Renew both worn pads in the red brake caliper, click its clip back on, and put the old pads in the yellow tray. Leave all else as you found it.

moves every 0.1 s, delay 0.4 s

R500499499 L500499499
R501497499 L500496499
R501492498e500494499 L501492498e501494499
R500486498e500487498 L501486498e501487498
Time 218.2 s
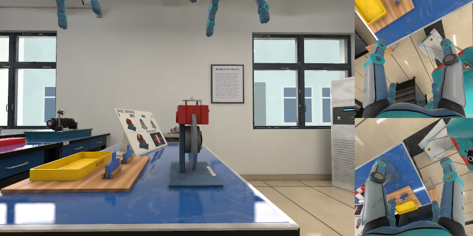C499 R526451313500600500406500465126t500427623i572500623m500572623r428500623e589432306 L449449309500600500594500535126t500573623i573500623m500427623r427500623e417429254 E480499

R500481498e500482498 L501481498e501482498
R500477499e500480498 L501477498e503480498
R501473499e499478497 L500473499e506478498
R501474499e499478497 L500474500e506479499
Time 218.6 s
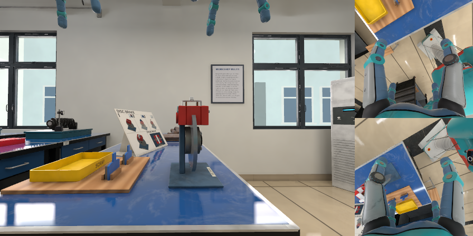C499 R526451313500600500406500465126t500427623i572500623m500572623r428500623e589432305 L449448309500600500594500535126t500573623i573500623m500427623r427500623e417429253 E480499

R500476499e499479498 L501475499e504479499
R500477499e500479499 L501477499e502479499
R500477499e500479499 L500478499e501479499
R500478499e500479498 L500478499e501479498
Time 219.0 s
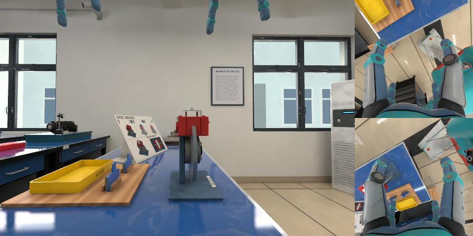C499 R526450313500600500406500465126t500427623i572500623m500572623r428500623e588433305 L449447309500600500594500535126t500573623i573500623m500427623r427500623e419430253 E480499

R500478499e500479498 L500477499e502479499
R501477499e500479499 L501477499e502479499
R501477499e500479499 L501477499e502479499
R500478499e500479499 L500478500e501480499
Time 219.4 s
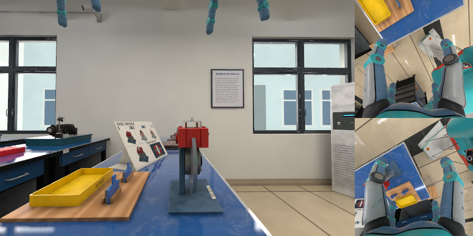C499 R526450313500600500406500465126t500427623i572500623m500572623r428500623e588433304 L449448309500600500594500535126t500573623i573500623m500427623r427500623e420430253 E480499

R500479499e500480499 L499478500e500480499
R500478500e500479499 L500478499e501479499
R500477500e500479499 L501478499e501479499
R500477499e500479499 L501477499e501479500
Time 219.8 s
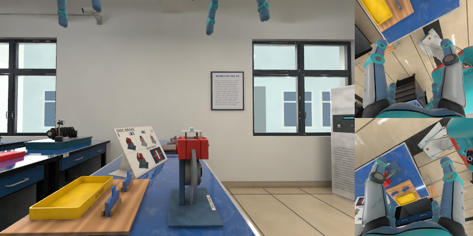C499 R526450313500600500406500465126t500427623i572500623m500572623r428500623e588433304 L449448309500600500594500535126t500573623i573500623m500427623r427500623e421430252 E480499

R501477499e500479500 L500477499e501479500
R501479499e500480500 L500479499e500480499
R500482499e501482500 L500482499e498481500
R500487499e502485501 L500486499e496484500
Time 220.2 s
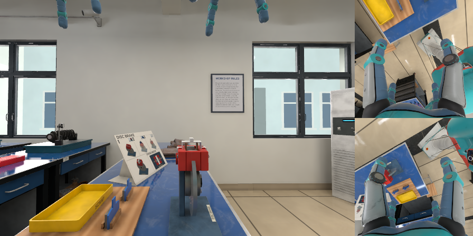C499 R526451313500600500406500465126t500427623i572500623m500572623r428500623e588434303 L449448310500600500594500535126t500573623i573500623m500427623r427500623e422431252 E480499

R500492499e502492500 Le497492500
hold
hold
hold
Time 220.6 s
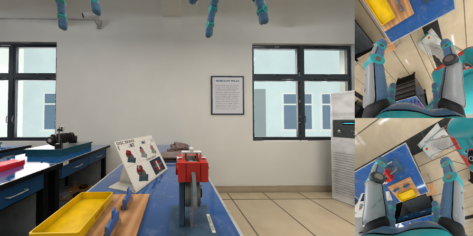C499 R526452314500600500406500465126t500427623i572500623m500572623r428500623e588433304 L449450310500600500594500535126t500573623i573500623m500427623r427500623e421430252 E480499

L501497499
hold
B500500498
B501500492
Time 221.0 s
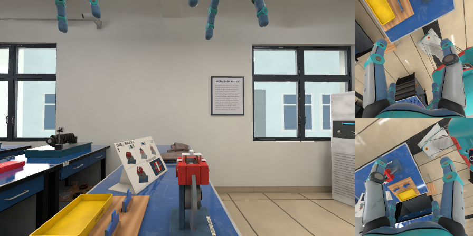C499 R526452314500600500406500465126t500427623i572500623m500572623r428500623e588433303 L448450310500600500594500535126t500573623i573500623m500427623r427500623e421430252 E480499

B502500482
B502500472
R502499498 B503499465
R502499498 B504497459
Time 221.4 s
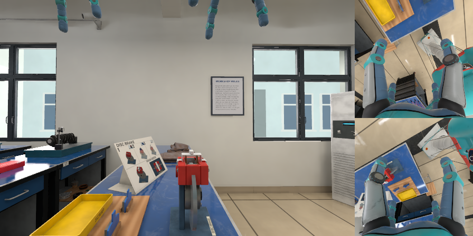C499 R526452314500600500406500465126t500427623i572500623m500572623r428500623e588433303 L449450310500600500594500535126t500573623i573500623m500427623r427500623e421430252 E480499

L501499501 B504496453
B505495446
R501498500 B506493441
R502498500 B506491439
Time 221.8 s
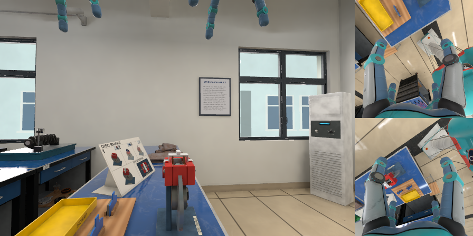C499 R526452313500600500406500465126t500427623i572500623m500572623r428500623e588433304 L449450310500600500594500535126t500573623i573500623m500427623r427500623e421430252 E480499

B507488438
B507486435
L501498500 B507484435
B507481433
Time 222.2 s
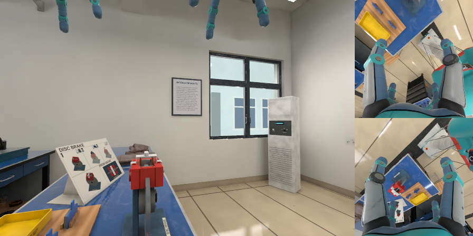C499 R526452314500600500406500465126t500427623i572500623m500572623r428500623e589433304 L449450310500600500594500535126t500573623i573500623m500427623r427500623e421430252 E480499

B507478435
B507475438
B508472437
R501498499 B510469439
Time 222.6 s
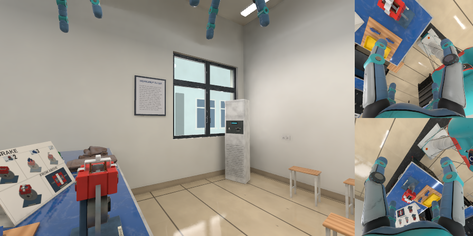C499 R526452314500600500406500465126t500427623i572500623m500572623r428500623e589433303 L449450310500600500594500535126t500573623i573500623m500427623r427500623e422430252 E480499

B511466445
B512464449
B512462453
B511460459
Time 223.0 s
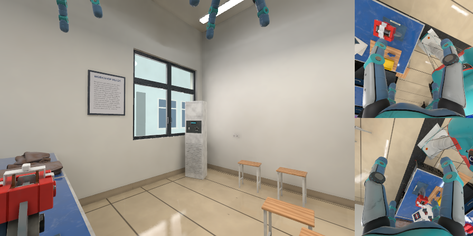C499 R526452314500600500406500465126t500427623i572500623m500572623r428500623e589433304 L449450310500600500594500535126t500573623i573500623m500427623r427500623e422430252 E480499

B510458466
B509456473
B508454480
B507453487
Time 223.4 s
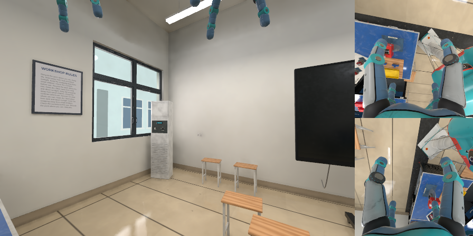C499 R526452314500600500406500465126t500427623i572500623m500572623r428500623e589433303 L449450310500600500594500535126t500573623i573500623m500427623r427500623e422430252 E480499

R499499500 B505451495
B503450503
B502450506
L500497496
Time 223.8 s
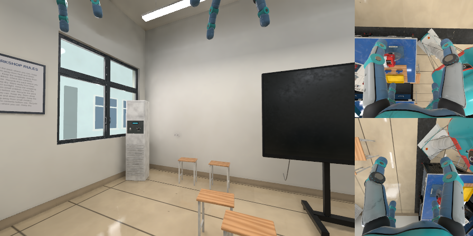C499 R526452314500600500406500465126t500427623i572500623m500572623r428500623e589433303 L449450310500600500594500535126t500573623i573500623m500427623r427500623e422430252 E480499

hold
hold
hold
hold
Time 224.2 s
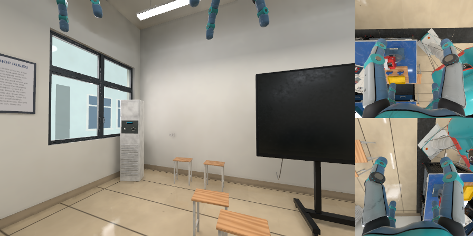C499 R526452314500600500406500465126t500427623i572500623m500572623r428500623e589433303 L449450310500600500594500535126t500573623i573500623m500427623r427500623e422430252 E480499

R501498499
hold
hold
hold
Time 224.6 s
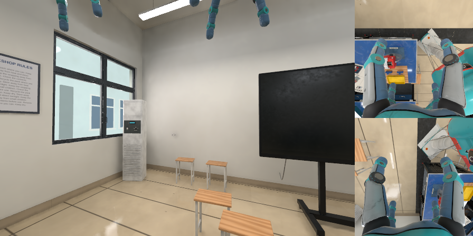C499 R526452314500600500406500465126t500427623i572500623m500572623r428500623e589433304 L449450310500600500594500535126t500573623i573500623m500427623r427500623e422430252 E480499

hold
B500500501 E507502
E526507
R500499500 E555516
